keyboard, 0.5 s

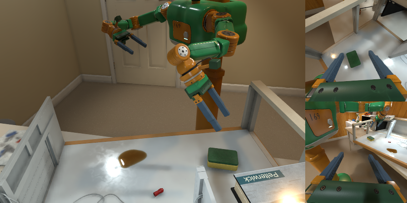R -86 358 1077, 72 33 -61, -67 10 -73, 80. L 188 407 549, 54 76 -37, -50 -6 -86, 80. Camera 627, -2 52 85, 100 4 0

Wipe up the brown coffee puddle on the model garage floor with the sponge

L> d3 r2 w8 k2 q7 l4
